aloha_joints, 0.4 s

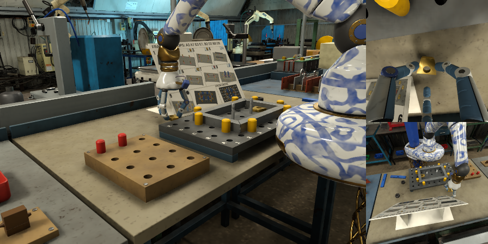R joints 32 50 -7 85 8 46 -49, 490 -318 33, 0 1 -100, 99 12 0, 58, tips 0 -27 147, 22 14 146, -50 29 147. Torso joints 594. Base. Camera 432 638 298, 2 -96 -29, -100 -1 -2
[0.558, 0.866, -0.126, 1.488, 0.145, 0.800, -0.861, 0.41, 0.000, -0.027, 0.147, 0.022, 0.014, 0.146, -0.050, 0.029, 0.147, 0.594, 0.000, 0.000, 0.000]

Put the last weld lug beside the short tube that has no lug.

[0.552, 0.780, -0.134, 1.487, 0.127, 0.886, -0.857, 0.30, 0.000, -0.022, 0.146, 0.016, 0.007, 0.143, -0.050, 0.028, 0.147, 0.594, 0.000, 0.000, 0.000]
